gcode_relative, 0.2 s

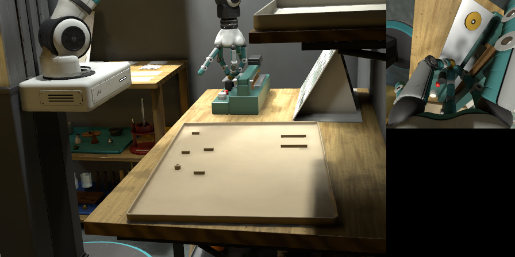R 443 438 92, 0 0 -100, 86 -51 0, 11, tips 0 -14 146, 113 -37 129, 8 11 146, -7 11 146, -113 -37 129. Base. Camera 762 -1355 438, -24 93 -29, 97 23 -6

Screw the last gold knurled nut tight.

G91 G1 X0.1 Y0.4 Z8.6 A-0.1 B0.0 C20.9 S11.6
